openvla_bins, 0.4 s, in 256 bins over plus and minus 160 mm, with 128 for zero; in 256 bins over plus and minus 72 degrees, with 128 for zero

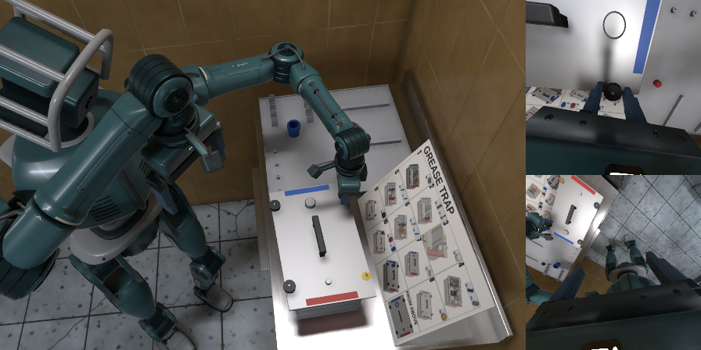R -109 7 709, 7 56 83, -59 69 -41, 110. L 211 48 1139, 6 56 82, 1 -83 56, 35. Base. Camera 1144, -7 -56 -83

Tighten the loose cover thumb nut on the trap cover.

128 128 128 128 128 128 255 128 128 128 123 80 58 82 128 128 128
